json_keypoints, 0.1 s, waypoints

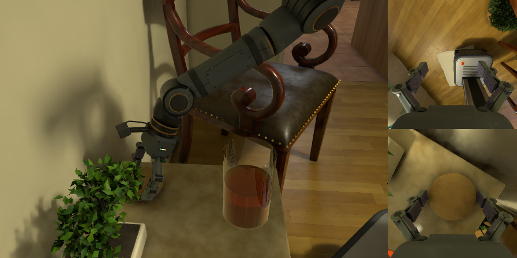R 522 -517 553, 45 -13 -88, -28 -96 0, 106. L 423 216 710, 0 0 -100, 0 -100 0, 106. Camera 763 17 1067, -51 -67 -54, -78 62 -3
{"right": {"points": [467.4, -502.1, 658.9, 539.0, -456.8, 553.2, 504.0, -577.8, 552.6]}, "left": {"points": [422.8, 215.8, 830.0, 422.6, 153.0, 709.8, 422.6, 279.0, 710.1]}}

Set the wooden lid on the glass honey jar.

{"right": {"points": [468.7, -502.8, 658.8, 539.4, -456.7, 552.8, 505.4, -578.0, 552.2]}, "left": {"points": [422.5, 215.6, 830.3, 422.4, 152.7, 710.2, 422.4, 278.7, 710.3]}}
